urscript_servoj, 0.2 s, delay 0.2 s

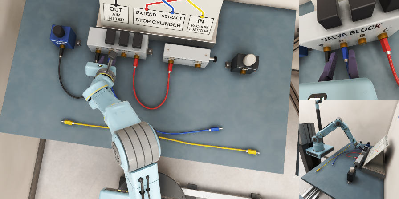R joints -13 48 22 104 71 -47 147, 665 240 55, 79 -2 -62, -4 -100 -1, 30. Torso joints 513. Camera 389 55 1105, 14 2 -99, 14 -99 0
servoj([-0.2235, 0.8298, 0.3906, 1.8106, 1.2396, -0.8163, 2.5581])
rq_move(147)
set_torso([0.513])

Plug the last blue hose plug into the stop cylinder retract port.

servoj([-0.2209, 0.6983, 0.3375, 1.9127, 1.5546, -0.8092, 2.4884])
